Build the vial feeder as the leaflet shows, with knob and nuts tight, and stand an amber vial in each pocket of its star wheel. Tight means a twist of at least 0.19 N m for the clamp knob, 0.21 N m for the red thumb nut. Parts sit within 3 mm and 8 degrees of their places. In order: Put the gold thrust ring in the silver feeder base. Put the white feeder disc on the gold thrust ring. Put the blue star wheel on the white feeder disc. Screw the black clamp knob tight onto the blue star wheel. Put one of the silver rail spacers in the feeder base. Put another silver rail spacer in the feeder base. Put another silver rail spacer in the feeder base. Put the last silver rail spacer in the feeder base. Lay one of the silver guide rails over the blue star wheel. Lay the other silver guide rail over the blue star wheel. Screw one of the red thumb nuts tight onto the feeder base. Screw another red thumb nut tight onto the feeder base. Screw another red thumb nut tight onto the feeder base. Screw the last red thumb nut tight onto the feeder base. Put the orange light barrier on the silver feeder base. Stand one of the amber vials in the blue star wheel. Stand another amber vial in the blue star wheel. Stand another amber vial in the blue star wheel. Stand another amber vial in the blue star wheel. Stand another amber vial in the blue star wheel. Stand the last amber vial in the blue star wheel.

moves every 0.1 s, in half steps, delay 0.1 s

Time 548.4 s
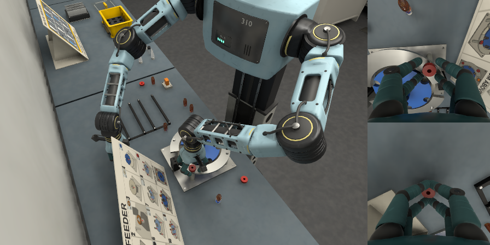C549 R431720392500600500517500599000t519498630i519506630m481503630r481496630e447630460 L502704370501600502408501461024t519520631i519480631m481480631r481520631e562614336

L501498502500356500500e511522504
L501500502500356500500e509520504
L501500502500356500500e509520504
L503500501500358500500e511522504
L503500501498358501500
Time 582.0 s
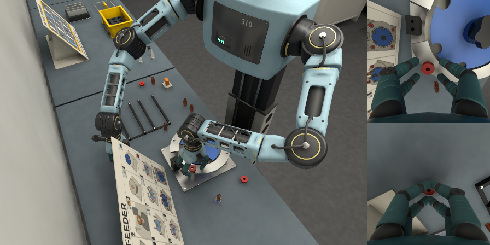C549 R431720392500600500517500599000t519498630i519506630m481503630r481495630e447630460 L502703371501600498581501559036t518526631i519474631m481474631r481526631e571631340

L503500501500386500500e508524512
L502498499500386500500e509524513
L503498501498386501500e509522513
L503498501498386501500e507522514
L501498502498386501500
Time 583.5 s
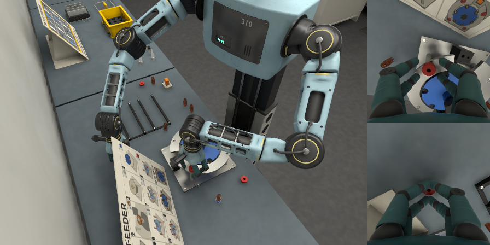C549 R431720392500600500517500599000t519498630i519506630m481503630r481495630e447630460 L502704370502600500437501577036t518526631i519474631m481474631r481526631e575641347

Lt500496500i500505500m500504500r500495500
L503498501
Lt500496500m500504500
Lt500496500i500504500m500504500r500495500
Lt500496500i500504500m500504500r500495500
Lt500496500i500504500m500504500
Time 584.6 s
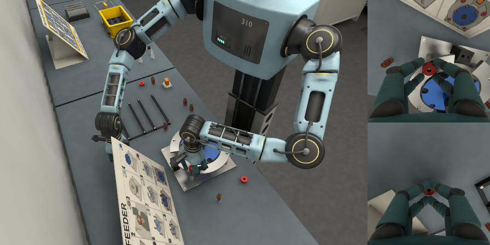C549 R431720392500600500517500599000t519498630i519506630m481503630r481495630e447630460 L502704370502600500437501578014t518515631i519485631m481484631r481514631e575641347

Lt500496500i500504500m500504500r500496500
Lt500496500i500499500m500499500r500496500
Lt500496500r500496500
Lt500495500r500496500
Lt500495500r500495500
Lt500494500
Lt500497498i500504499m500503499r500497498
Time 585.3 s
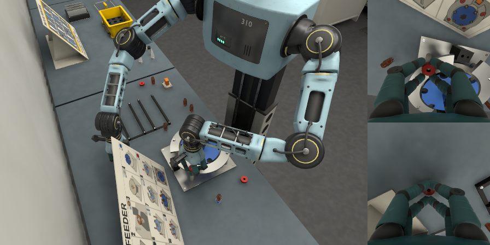C549 R431720392500600500517500599000t519498630i519506630m481503630r481495630e447630460 L501704370502600500437501578006t519509632i519486631m481485631r481507631e575641347

Lt500495497i500509497m500509497r500493496
Lt500492495i500513495m500513495r500489494
L504498500500518500500
L504498500500548500500i500510496m500508497r500489495
L504498500500578500500e490478485
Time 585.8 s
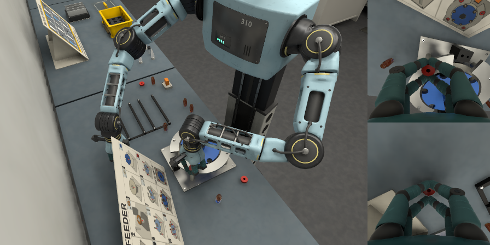C549 R431720392500600500517500599000t519498630i519506630m481503630r481495630e447630460 L501704370502600500440501580000t519506630i519491629m481492628r481505630e575641347

L503498501500596500500e488474481
L503498501500604500500e488472481
L503498501500606500500e487474484
L503498501500606500500e490476485
L503498501500606500500e490476485
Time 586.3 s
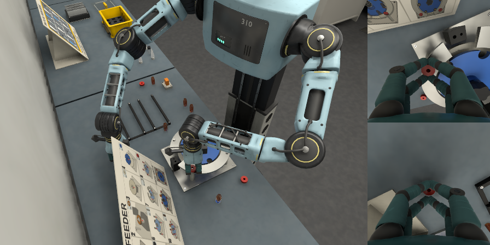C549 R431720392500600500517500599000t519498630i519506630m481503630r481495630e447630460 L502704371502600499500501600000t519505630i519491630m481492629r481504630e573637344

L503498501500606500500
L503496501500606500500
L503498501500606500500
L503498501500606500500
L501498502502606499500
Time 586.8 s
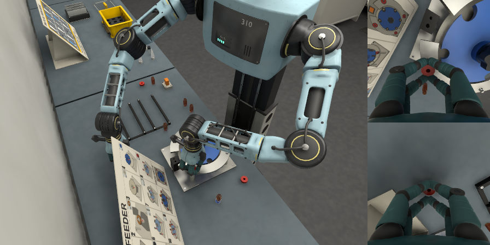C549 R431720392500600500517500599000t519498630i519506630m481503630r481495630e447630460 L502704371500600498566502575000t519505629i519491630m481492629r481504630e571633341

L501498502502608499500e487474488
L502496504500608500500
L502496504500606500500
L502496504500606500500
L502498504500606500500
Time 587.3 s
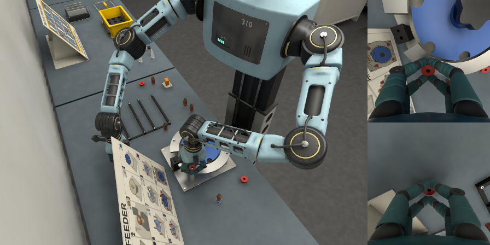C549 R431720392500600500517500599000t519498630i519506630m481503630r481495630e447630460 L502704371499600498599501512000t519504629i519491630m481492629r481504630e570628339

L502498504500606500500
L504498503500606500500
L502498504500606500500e487476493
L502498504500608500500
L503498505500608500500
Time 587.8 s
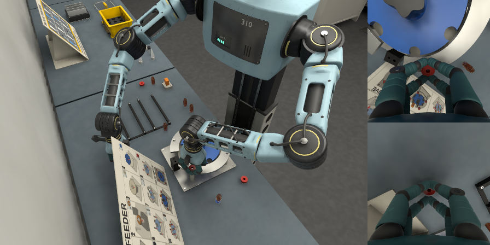C549 R431720392500600500517500599000t519498630i519506630m481503630r481495630e447630460 L503705370498600499583501444000t519504629i519492629m481492629r481504630e568625338

L503498505500606500500
L504498504499606498500
L504496504499606498500
L504496504500608500500
L504498504500606500500e485478496
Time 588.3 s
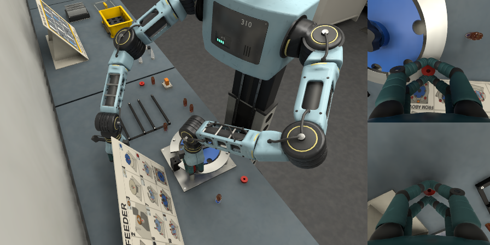C549 R431720392500600500517500599000t519498630i519506630m481503630r481495630e447630460 L503705370498600500525501403000t519504629i519492629m481494628r481504630e566621337

L504496504500606500500
L506496504500606500500
L506496504500608500500
L506496504500608500500
L506496504500596500500
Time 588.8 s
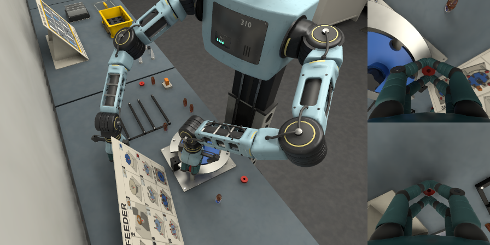C549 R431720392500600500517500599000t519498630i519506630m481503630r481495630e447630460 L502705370499600502461501408000t519502628i519493629m481496627r481505630e564617336

L505496502500576500500
L503498501500492500500
Lt499498500i500509496r500487494
L502500499r500489495
hold
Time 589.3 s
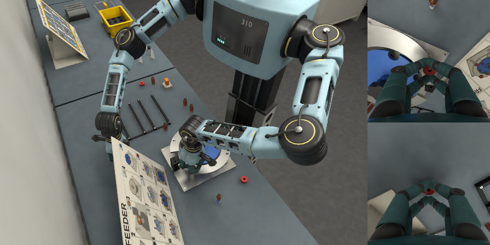C549 R431720392500600500517500599000t519498630i519506630m481503630r481495630e447630460 L502704370499600502435501424000t520500627i519494629m481497627r481504630e564616336

Li500510496m500504499
Lt499498499r500490495
L504502498500506500500
L504502498500512500500t499497499r500490495
hold
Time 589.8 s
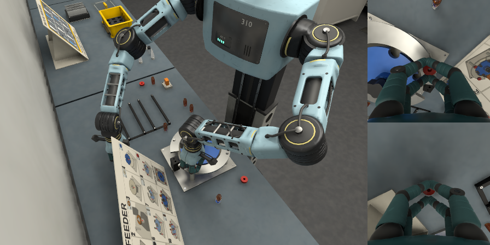C549 R431720392500600500517500599000t519498630i519506630m481503630r481495630e447630460 L502704370499600502440501420000t520500628i519492630m481495628r481502630e564617336

L504502498500508500500
Li500511495
Lm500507497r500490495
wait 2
L504502498500506500500
L504502498500512500500
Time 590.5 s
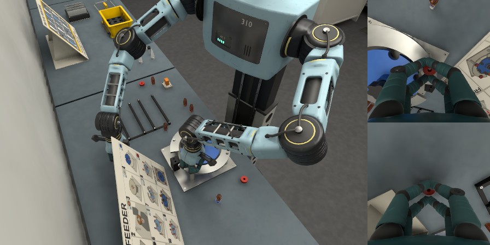C549 R431720392500600500517500599000t519498630i519506630m481503630r481495630e447630460 L502704370499600502436501424000t520499628i519491630m481494628r481502630e564616336

L504502498500512500500
hold
hold
hold
hold
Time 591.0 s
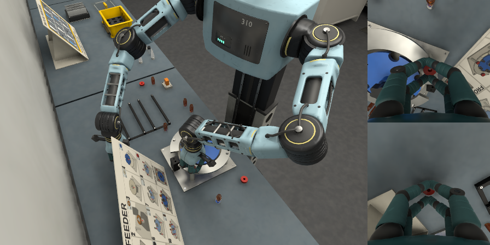C549 R431720392500600500517500599000t519498630i519506630m481503630r481495630e447630460 L503704370499600503432501427000t520499628i519491630m481494628r481502630e564616336

L501502497500508500500
L501500497500514500500
hold
hold
hold
hold
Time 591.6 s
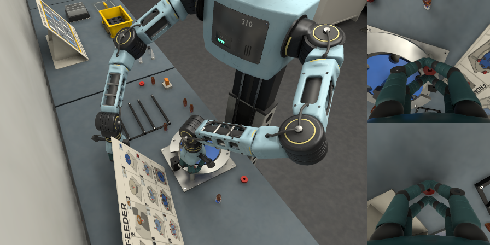C549 R432720392499600500517500599000t519498630i519506630m481503630r481495630e447630460 L503704370500600503428502431000t520499628i519491630m481494628r481502630e563616336

L502500499498508501500
L502502499498514501500
hold
hold
hold
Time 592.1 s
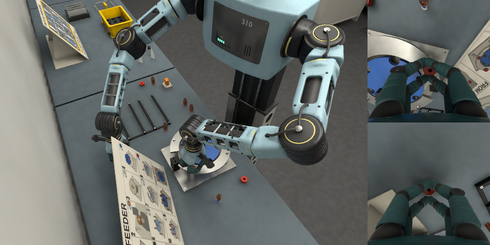C549 R432720392500600500517500599000t519498630i519506630m481503630r481495630e447630460 L503704370500600502424501435000t519499628i519491630m481494628r481503630e563616336

hold
L503500501500500500500
hold
hold
L500500500
L503500501
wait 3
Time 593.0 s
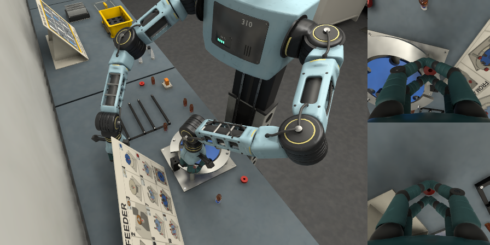C549 R431720392500600500517500599000t519498630i519506630m481503630r481495630e447630460 L503704370500600502424501436000t519499628i519491630m481494628r481503630e563616336

hold
Lt499502500i500508496m500503498r500493496
Lt499514503i500496500m500492502r500507500
Lt499522503i500484501m500480503r500522501
Lt499526504i500480501m500478503r500525501
Lt499528504r500527501
Lt499531503r500526501
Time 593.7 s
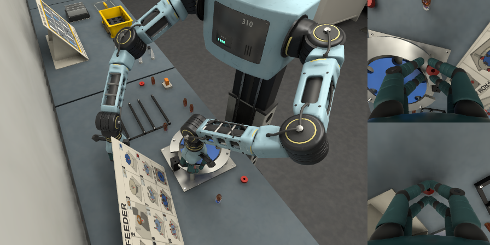C549 R432720392499600500517500599000t519498630i519506630m481503630r481495630e447630460 L504704371500600502423502436011t519507627i519480631m481481631r481511629e564616336

Lt499533503r500526501
Lt498534502m500498500r500526501
L491502491t499519501
Lt500495501r500499501
Rt500505498i500490495m500493496r500510495 Lt501486501r500491501
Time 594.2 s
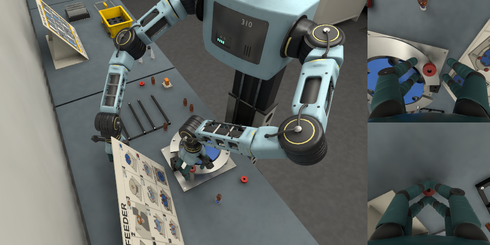C549 R431720392500600500517500599000t519498629i519506630m481503630r481495630e447630459 L503704370500600502423501436055t518542630i519471631m481472631r481537630e563616336

Rt500502500i500494498m500496499r500506498 Lr500489501
Rt500501500i500496498m500498499r500504498 L504498503t500493500
Rt500502499i500495498m500497499r500505498 Lt500497500
Rt500504498i500493497m500494497r500507497 L496500497
Rt500505498i500491496m500493497r500508496 L496496497
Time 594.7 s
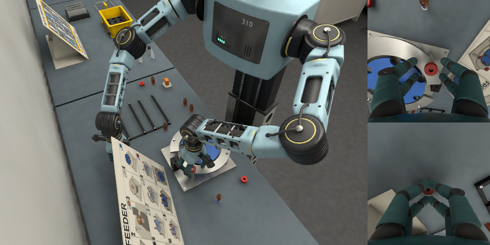C549 R432720392499600500517500599000t519497630i519506631m481504630r481495630e447630460 L503704370500600502423501436043t519530631i519471631m481471631r481530631e563616336

Rt500505498i500490496m500492496r500510496 L497494499501502502500
Rt500506497i500489495m500491495r500511495
Rt500507497i500488494m500489495r500512494
L503498501500500500500
hold
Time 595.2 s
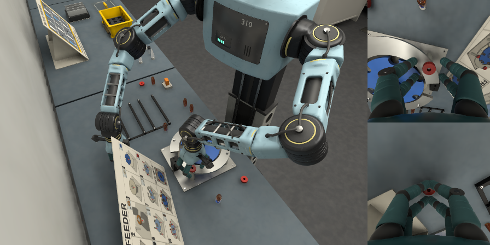C549 R432720392499600500517500599000t519497630i519506631m481504630r481495630e447630460 L502704370499600502423501436042t519529631i519471631m481471631r481530631e564616336

Ri500488494
hold
L503498501500498500500
L502498499500492500500
L502498499500484500500
L501498497500474500500
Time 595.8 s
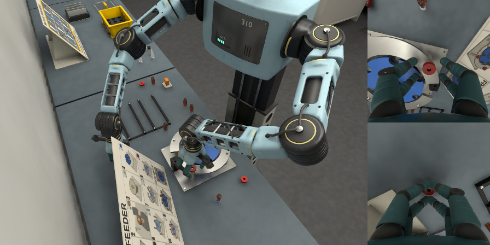C549 R431720392500600500517500599000t519498630i519506631m481503630r481495630e447630460 L502703370499600502423501436042t519529631i519471631m481471631r481530631e564616336

L499498498500466500500
L499500498500460500500
L499500498500456500500
L500500500500454500500
L502500499500452500500
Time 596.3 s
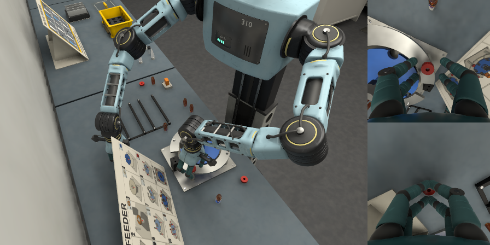C549 R431720392500600500517500599000t519498630i519506631m481503630r481495630e447630460 L502703369499600502440501420042t519529631i519471631m481471631r481529631e564617336

L502500499500452500500
L501500497499452498500
L499498498499452498500
L499498498500452500500
L499498498500452500500
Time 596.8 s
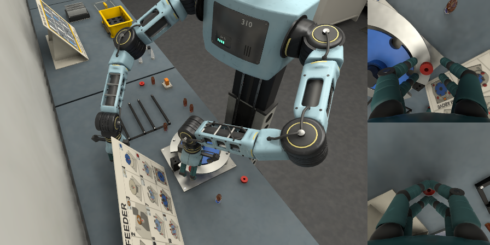C549 R431720392500600500517500599000t519498630i519506631m481503630r481495630e447630460 L502704369499600502465501406042t519529631i519471631m481471631r481529631e565618336

L501500497500452500500e500502500
L502500499500452500500
L499500498500452500500
L499498498500452500500
L499498498500452500500
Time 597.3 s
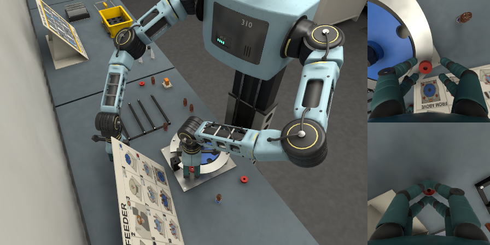C549 R431720392500600500517500599000t519498630i519506631m481503630r481495630e447630460 L502703368499600501501501400042t519529631i519471631m481471631r481529631e565619336

L499498498500452500500
L499498498500452500500
L500498496498454501500
L500498496498454501500
L500500496500452500500
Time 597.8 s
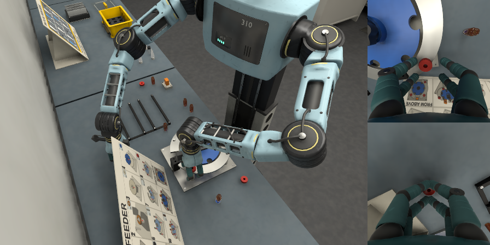C549 R431720392500600500517500599000t519498630i519506631m481503630r481495630e447630460 L501703368498600501533501406042t519529631i519471631m481471631r481529631e566621337

L501500497500452500500
L501500497500452500500
L498498496500452500500
L499498498500452500500
L499498498500454500500e495502503
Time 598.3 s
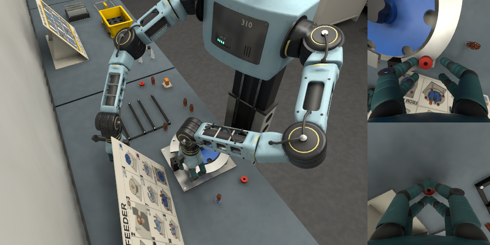C549 R431720392500600500517500599000t519498630i519506631m481503630r481495630e447630460 L501703367498600500562501421042t519529631i519471631m481471631r481529631e567623337

L500498500500458500500
L499498498500462500500
L500500500500468500500
L500504500500476500500
L503506501500482500500
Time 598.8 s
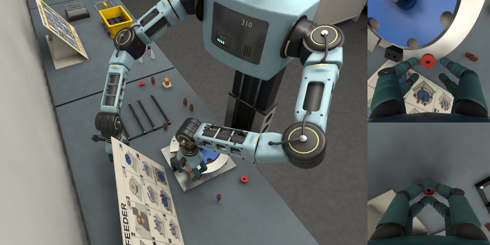C549 R431720392500600500517500599000t519498630i519506631m481503630r481495630e447630460 L500703367499600500581501442042t519529631i519471631m481471631r481529631e567623338

L503508501
hold
hold
hold
hold
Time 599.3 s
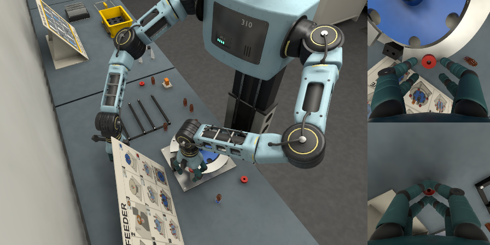C549 R431720392500600500517500599000t519498630i519506631m481503630r481495630e447630460 L500704367499600500586501449042t519529631i519471631m481471631r481529631e567624338

Lt500494500i500505500m500505500r500495500
L500498500
Lt500494500i500505500m500505500r500495500
Lt500494500i500505500m500505500r500494500
Lt500494500i500505500m500505500r500494500
Lt500494500i500505500m500505500r500494500
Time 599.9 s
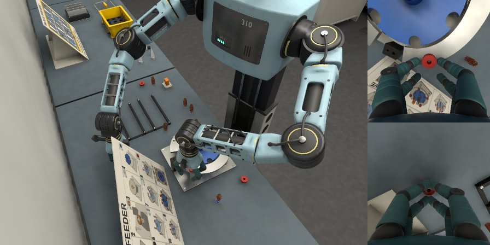C549 R431720392500600500517500599000t519498630i519506631m481503630r481495630e447630460 L500704367499600500586501449030t519522631i519476631m481477631r481524631e567624338

Lt500500499i500505500m500505500r500494500
L501500502i500505500m500505500r500494500
Li500500499m500505500r500494500
Lm500505500r500494500
Li500499500m500505500r500494500
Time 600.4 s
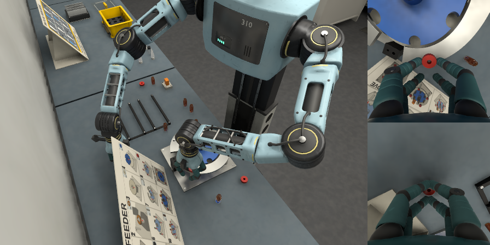C549 R431720392500600500517500599000t519498630i519506631m481503630r481495630e447630460 L500704367499600500586501448025t519522631i519480632m481484631r481516631e567624338

Lt500500501m500505500r500494500
Lm500505500r500494500
Lm500505500r500494500
Lm500505500r500495500
Lm500505500
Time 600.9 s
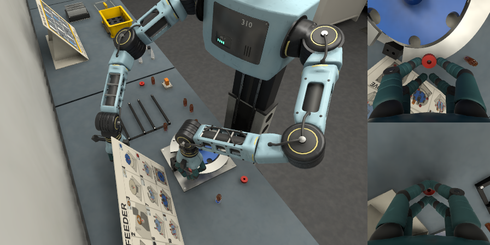C549 R431720392500600500517500599000t519498630i519506631m481503630r481495630e447630460 L500704367499600500586501448027t519522632i519479631m481490631r481507631e567624338

Lt500490497i500512496m500510495r500489495
L501498502498506501500t500483494i500523491m500520489r500479488
L499498503498514501500t500478491i500530486m500527482r500472481
hold
Li500529486
L501498502500504500500
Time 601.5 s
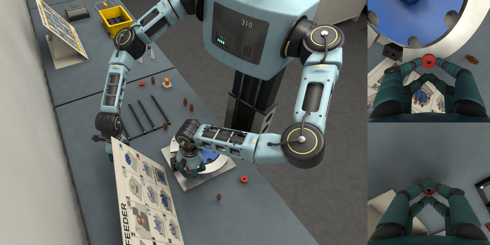C549 R432720392500600500517500599000t519498630i519506631m481503630r481495630e447630460 L500705367499600499583501444021t519519631i519482631m481494630r481504631e567624338

hold
hold
hold
L501496502500508500500
L501496502500514500500
L501496502500514500500
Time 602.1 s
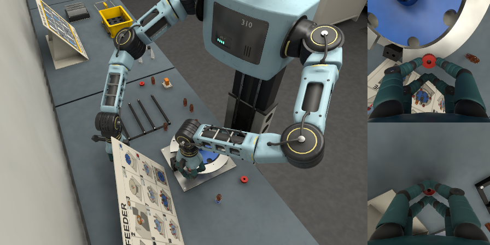C549 R431720392500600500517500599000t519498630i519506631m481503630r481495630e447630460 L500705367499600499582501443021t519519631i519482631m481494630r481504631e566624338

hold
hold
hold
hold
L501496502500510500500
L499498503500516500500
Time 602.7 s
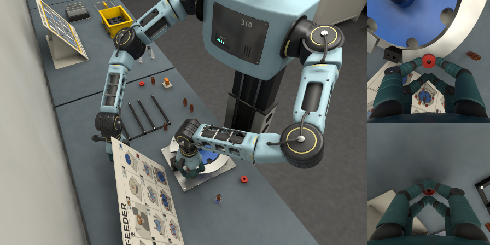C549 R431720392500600500517500599000t519498630i519506631m481503630r481495630e447630460 L500704367498600499578501438021t519519631i519482631m481494630r481504631e566624338

L499498503500516500500
hold
hold
hold
hold
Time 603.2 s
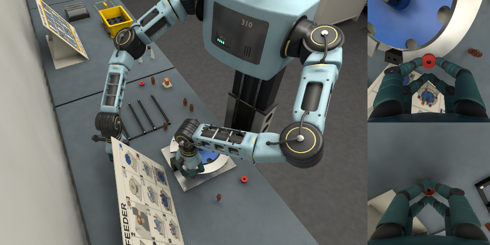C549 R432720392500600500517500599000t519498630i519506631m481503630r481495630e447630460 L499705367498600499574501433020t520518631i519482631m481494630r481504631e566624338

Lt499476488i501536479m500532476r500468475
Lt499475488i501538478m500533475r500466474
Li501538477r500466473
L501496502i501538477
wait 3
L501496502500508500500
L499496503500514500500i501538477
Li501538477
Li501538477
Li502538477
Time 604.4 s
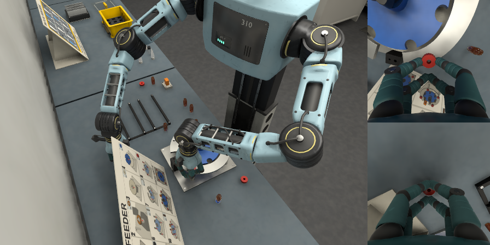C549 R431720392500600500517500599000t519498630i519506631m481503630r481495630e447630460 L499704367498600499570501429020t520518631i519482631m481494630r481504631e566624338

Li502538476
Li502538476
Li502538476
L501496502499504498500i502538476
L499498503499510498500i502538476
L499498503500514500500i502538476
L499496503500514500500i502538476
Lt498475488i502538477
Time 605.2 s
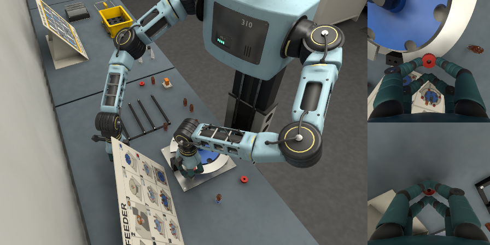C549 R432720392500600500517500599000t519498630i519506631m481503630r481495630e447630460 L499704367499600499569500427020t520518631i519482631m481494630r481504631e565623338

Li502538476
Li502538476
Li502538476
Li502538476
Li503538476
L499498503502508499500i503538476
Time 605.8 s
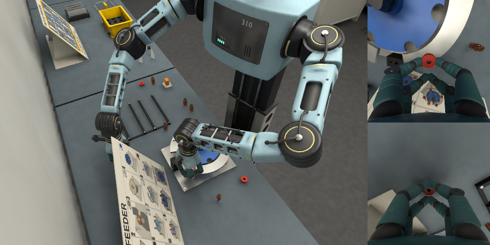C549 R432720392499600500517500599000t519498630i519506631m481503630r481495630e447630460 L499704367498600499565501424020t519518631i519482631m481494630r481504631e565623338

L499498503502514499500i503538476
L499496503500514500500i503538476
Li503538476
Li503538476
Li503538476
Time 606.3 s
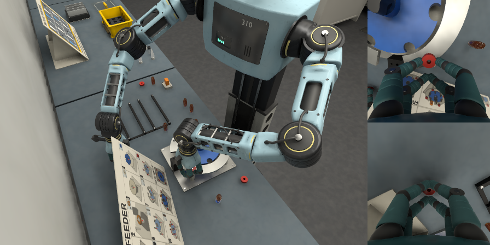C549 R432720392499600500517500599000t519498630i519506631m481503630r481495630e447630460 L499704367498600500561501421020t519518631i519482631m481494630r481504631e565623338

Li503538476
Li503538476
Lt499481492i502530484m500527482r500473481
Lt500493498i501511496m500510495r500490495
Lt500501500i500499500m500499500r500501500
Lt500503500i500497500m500497500r500503500
Lt500505500i500495500m500495500r500505500
Lt499513500i500487500m500481500r500521500
Lt499512500i500489500m500481500r500521500
